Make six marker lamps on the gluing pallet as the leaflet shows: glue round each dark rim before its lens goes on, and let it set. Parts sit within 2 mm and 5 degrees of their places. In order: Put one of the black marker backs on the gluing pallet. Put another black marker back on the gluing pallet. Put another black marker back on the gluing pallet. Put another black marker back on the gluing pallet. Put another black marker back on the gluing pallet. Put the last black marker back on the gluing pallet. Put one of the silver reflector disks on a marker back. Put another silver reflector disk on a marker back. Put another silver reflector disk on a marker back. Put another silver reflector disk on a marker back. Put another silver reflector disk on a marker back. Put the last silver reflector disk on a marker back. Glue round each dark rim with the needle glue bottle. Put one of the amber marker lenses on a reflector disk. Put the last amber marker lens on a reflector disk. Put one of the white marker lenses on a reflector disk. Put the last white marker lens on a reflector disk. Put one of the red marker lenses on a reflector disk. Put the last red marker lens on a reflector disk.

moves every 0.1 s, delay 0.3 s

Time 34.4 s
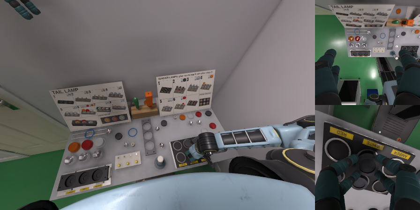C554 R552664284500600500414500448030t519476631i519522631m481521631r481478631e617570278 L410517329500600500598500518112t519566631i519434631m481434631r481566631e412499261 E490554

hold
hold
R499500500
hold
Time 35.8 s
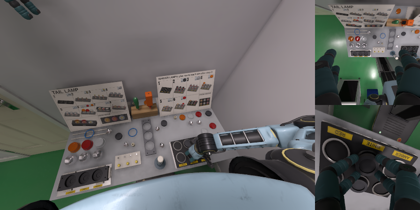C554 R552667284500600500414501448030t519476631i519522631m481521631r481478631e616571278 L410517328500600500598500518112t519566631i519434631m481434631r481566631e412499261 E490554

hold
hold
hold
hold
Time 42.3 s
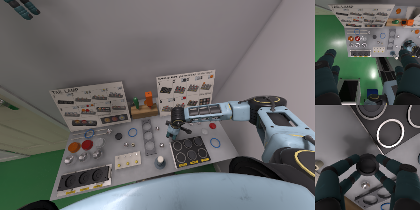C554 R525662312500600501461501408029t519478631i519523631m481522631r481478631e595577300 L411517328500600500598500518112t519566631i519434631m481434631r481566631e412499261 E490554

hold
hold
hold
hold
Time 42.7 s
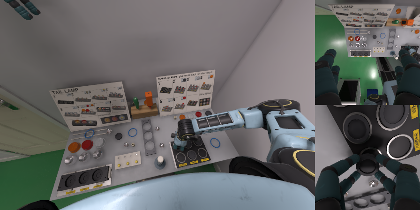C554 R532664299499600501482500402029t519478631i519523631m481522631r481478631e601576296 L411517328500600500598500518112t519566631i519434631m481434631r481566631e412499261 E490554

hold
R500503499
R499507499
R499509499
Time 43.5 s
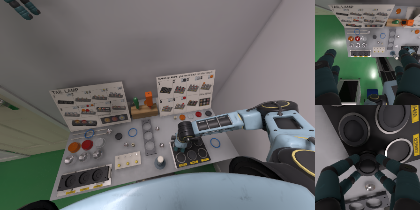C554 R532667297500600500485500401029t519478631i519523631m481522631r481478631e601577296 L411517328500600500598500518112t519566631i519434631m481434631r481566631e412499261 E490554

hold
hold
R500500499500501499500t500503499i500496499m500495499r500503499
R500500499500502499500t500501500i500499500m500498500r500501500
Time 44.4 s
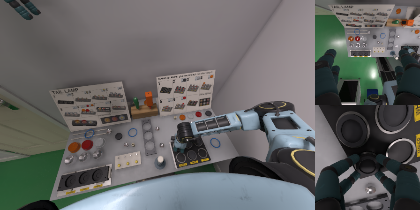C554 R532669297500600500483500401030t519478631i519524631m481522632r481478631e600579296 L411517328500600500598500518112t519566631i519434631m481434631r481566631e412499261 E490554

R509477507501508500500t500494500i500505500m500506500
R521474518500513500500
R534475530500517500500r500499500
R545481540500520500500
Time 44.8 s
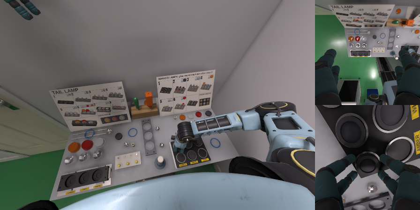C554 R532667298500600500478500402048t519468631i519532631m481531632r481470631e601578295 L411517328500600500598500518112t519566631i519434631m481434631r481566631e412499261 E490554

R550485545500520500500e526473481
R553490547500520500500
R553493548500520500500
R553495548501520500500
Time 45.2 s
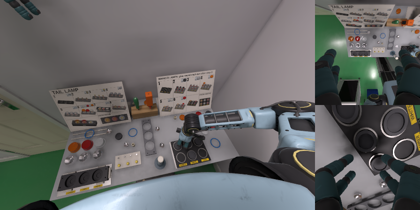C554 R540660305500600500463500407050t519467631i519533631m481533632r481467631e608572291 L411517328500600500598500518112t519566631i519434631m481434631r481566631e412499261 E490554

R553497548501520500500
R554498548501520499500
R554500548500519499500
R554501548500519499500
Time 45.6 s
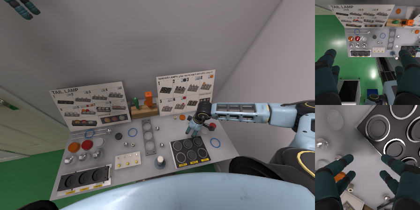C554 R556657320500600499445499417050t519467631i519533631m481533632r481467631e614565286 L411517328500600500598500518112t519566631i519434631m481434631r481566631e412499261 E490554

R553502548501519500500
R553504547501520500500
R552507547501520499500
R551511545501521499500e483509520
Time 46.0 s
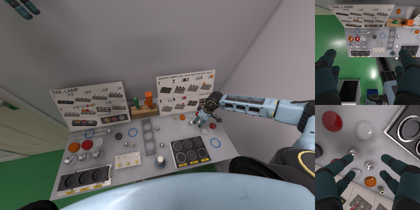C554 R573657335500600499429499430050t519467631i519533631m481533632r481467631e615563284 L411517328500600500598500518112t519566631i519434631m481434631r481566631e412499261 E490554

R548516543501521499500
R539520534501519499500
R527522524501515499500
R515517513501510499500
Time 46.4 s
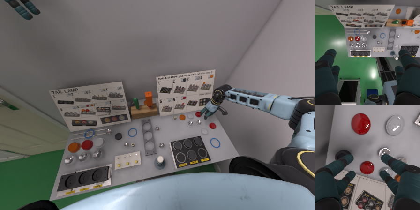C554 R589659350499600499415499447050t519467631i519533631m481533632r481467631e612565288 L411517328500600500598500518112t519566631i519434631m481434631r481566631e412499261 E490554

hold
hold
hold
hold
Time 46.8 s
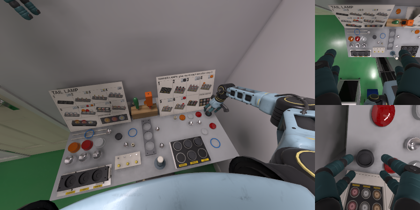C554 R599666359499600499407499462050t519467631i519533631m481533632r481467631e605570294 L411517328500600500598500518112t519566631i519434631m481434631r481566631e412499260 E490554

hold
hold
hold
hold
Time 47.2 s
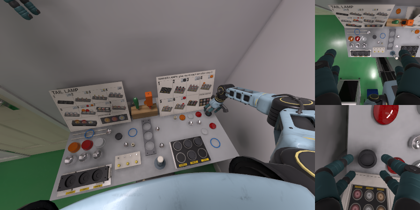C554 R600667360500600500407500464050t519467631i519533631m481533632r481467631e605571295 L411517328500600500598500518112t519566631i519434631m481434631r481566631e412499261 E490554

R499498499
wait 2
R499505499t500505500i500495500m500495499r500505500
R499512499
R499517499t500505500m500494500r500505500
R499518498t500505500i500495500m500495500r500505500
R499515499t500505500i500495500m500495500r500505500
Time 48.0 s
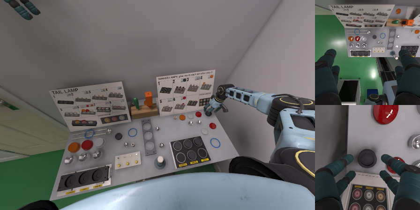C554 R600667360500600500407500464049t519467631i519532631m481532631r481468631e605571295 L411517328500600500598500518112t519566631i519434631m481434631r481566631e412499260 E490554

R499511498t500505500m500495500r500505500
R500506498t500505500i500495500m500495500r500505500
Rt500505500i500495500m500495500r500505500
Rt500505500m500495500r500502500
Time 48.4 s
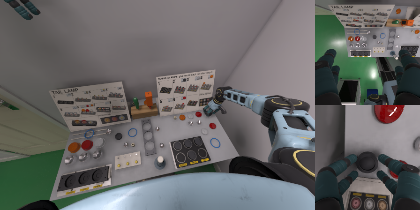C554 R600672360500600500407499464037t519474631i519527631m481526631r481474631e602574296 L411517328500600500598500518112t519566631i519434631m481434631r481566631e412499260 E490554

Rt500502499i500497499m500497499r500503499
Rt500503498i500495498m500495498r500505498
hold
Rt500503499
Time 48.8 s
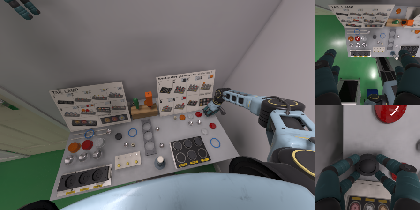C554 R600674360500600500407500464029t519478632i519524631m481522631r481477631e601575296 L411517328500600500598500518112t519566631i519434631m481434631r481566631e412499261 E490554

Ri500496499m500496499r500504499
hold
R499498499
R498489496
R496478491
R490470477500502500500
R483469461500503500500
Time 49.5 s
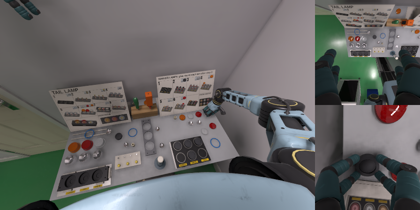C554 R600674360500600500407500464029t519478631i519523630m481522631r481478631e601575296 L411517328500600500598500518112t519566631i519434631m481434631r481566631e412499260 E490554

R477474447500504500500
R474480438500504500500
R472485435500504501500
R471489433499504501500
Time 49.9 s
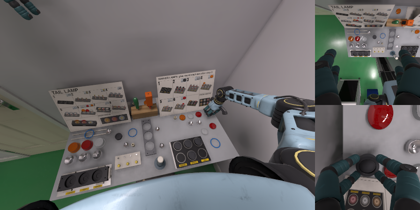C554 R598667355500600500406500465029t519478631i519523630m481522631r481478631e608569291 L411517328500600500598500518112t519566631i519434631m481434631r481566631e412499260 E490554

R470493433499504501500
R470495432499504501500
R470497432499504501500
R470498432499504501500
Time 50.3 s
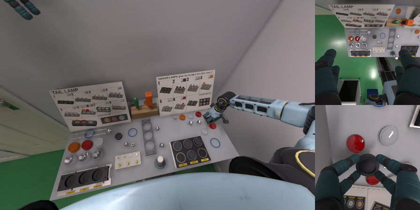C554 R590662337501600501405501469029t519478631i519523630m481522631r481478631e618563280 L411517328500600500598500518112t519566631i519434631m481434631r481566631e412499261 E490554

R470499432499504501500
R471501433499504500500
R471502435499505500500
R473505438499505500500
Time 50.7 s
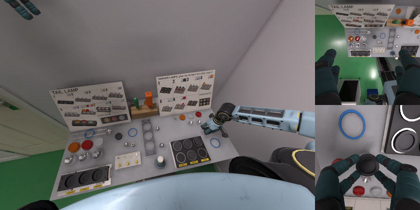C554 R581661317501600501404501473029t519478631i519523630m481522631r481478631e622559271 L411517328500600500598500518112t519566631i519434631m481434631r481566631e412499261 E490554

R477508449500504501500
R483511462500503501500
R490509477
hold
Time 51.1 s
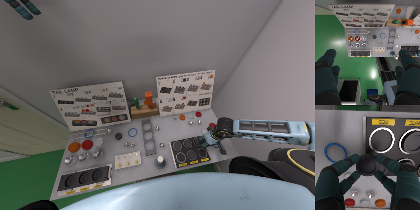C554 R573661297501600500402501478029t519478631i519523630m481522631r481478631e623558267 L410517328500600500598500518112t519566631i519434631m481434631r481566631e412499261 E490554

R498502494
hold
hold
hold
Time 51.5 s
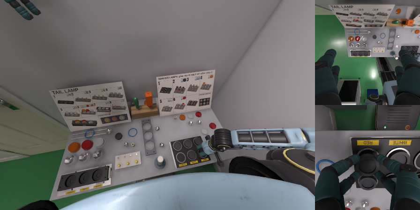C554 R569664288500600501402500481029t519478631i519523630m481522631r481478631e623560268 L410517328500600500598500518112t519566631i519434631m481434631r481566631e412499261 E490554

R500503499
R500507500
R500509500
R500509500
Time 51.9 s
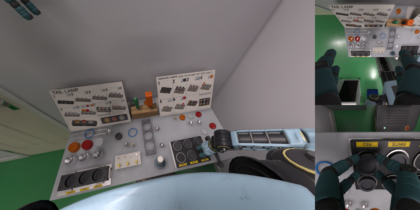C554 R568665287500600500402500481029t519478631i519523630m481522631r481478631e623560268 L411517328500600500598500518112t519566631i519434631m481434631r481566631e412499261 E490554

R500508499
R500506499
hold
hold
